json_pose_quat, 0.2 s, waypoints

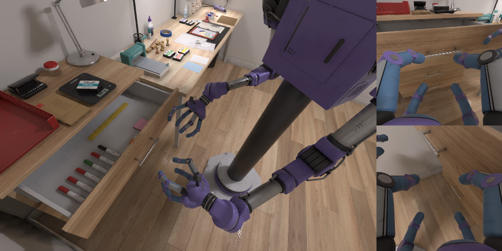R 484 -200 772, 80 20 -56, -22 -78 -58, 117, tips 0 -68 178, 69 0 179, 0 68 179, -69 0 179. L 639 43 822, 39 -90 -21, -59 -41 69, 90, tips 0 55 179, 54 0 179, 0 -54 179, -54 0 179. Camera 767 313 1493, -35 -54 -77, -89 44 10
{"right": {"position": [0.484, -0.200, 0.772], "rotation": [0.229, -0.851, 0.237, -0.408], "gripper": 0.117, "thumb": [0.000, -0.068, 0.178], "index": [0.069, 0.000, 0.179], "middle": [0.000, 0.068, 0.179], "ring": [-0.069, 0.000, 0.179]}, "left": {"position": [0.639, 0.043, 0.822], "rotation": [0.521, 0.763, -0.147, 0.354], "gripper": 0.090, "thumb": [0.000, 0.055, 0.179], "index": [0.054, 0.000, 0.179], "middle": [0.000, -0.054, 0.179], "ring": [-0.054, 0.000, 0.179]}}

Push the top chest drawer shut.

{"right": {"position": [0.486, -0.202, 0.772]}, "left": {"index": [0.055, 0.000, 0.179], "middle": [0.000, -0.055, 0.179]}}
